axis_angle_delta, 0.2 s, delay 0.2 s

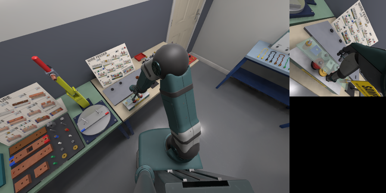R 487 239 110, 10 -13 -99, 75 66 -1, 70, tips 15 -1 125, 20 96 126, 4 72 120. Base. Head -2 57. Camera 10 171 804, 54 -1 -84, -3 -100 0

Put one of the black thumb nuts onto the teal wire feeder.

rotation: 0.72 0.34 0.61 0.2; gripper: 7.1; thumb: 0.0 -1.2 -0.2; index: -0.4 1.0 -0.2; middle: 0.1 -2.9 -4.2
base: 0.0 0.0 0.0
